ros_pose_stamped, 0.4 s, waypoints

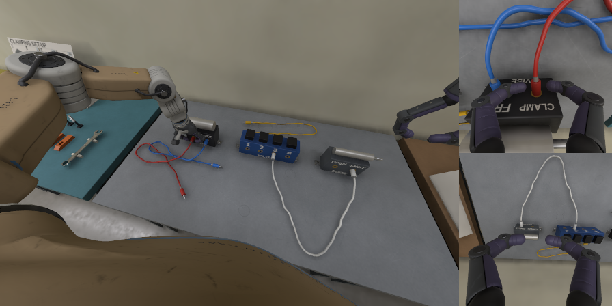R 380 -298 329, 1 0 -100, 0 100 0, 30, tips 0 -24 130, 0 23 130. L 481 290 36, 21 0 -98, 1 100 0, 31, tips 0 25 131, 0 -22 130. Base. Head 14 54. Camera 89 18 565, 56 15 -81, 25 -97 0
right_pose: {position: {x: 0.3799, y: -0.2976, z: 0.3294}, orientation: {x: 0.001, y: 1.000, z: 0.000, w: 0.005}}
right_gripper: {position: 0.0301}
right_thumb: {thumb_x: 0.0000, thumb_y: -0.0238, thumb_z: 0.1299}
right_index: {index_x: 0.0000, index_y: 0.0229, index_z: 0.1301}
left_pose: {position: {x: 0.4811, y: 0.2901, z: 0.0363}, orientation: {x: 0.003, y: 0.994, z: -0.002, w: 0.105}}
left_gripper: {position: 0.0311}
left_thumb: {thumb_x: 0.0000, thumb_y: 0.0255, thumb_z: 0.1308}
left_index: {index_x: 0.0000, index_y: -0.0222, index_z: 0.1304}
base: {forward: 0.0000, left: 0.0000, turn_left: 0.000}
head: {pan: 0.251, tilt: 0.944}

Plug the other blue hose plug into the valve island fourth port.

right_pose: {position: {x: 0.3798, y: -0.2978, z: 0.3294}, orientation: {x: 0.001, y: 1.000, z: 0.000, w: 0.005}}
right_thumb: {thumb_x: 0.0000, thumb_y: -0.0244, thumb_z: 0.1302}
right_index: {index_x: 0.0000, index_y: 0.0228, index_z: 0.1302}
left_pose: {position: {x: 0.4641, y: 0.2936, z: 0.0940}, orientation: {x: 0.059, y: 0.993, z: -0.006, w: 0.099}}
left_gripper: {position: 0.0300}
left_thumb: {thumb_x: 0.0000, thumb_y: 0.0238, thumb_z: 0.1300}
left_index: {index_x: 0.0000, index_y: -0.0230, index_z: 0.1305}
base: {forward: 0.0001, left: 0.0000, turn_left: 0.000}
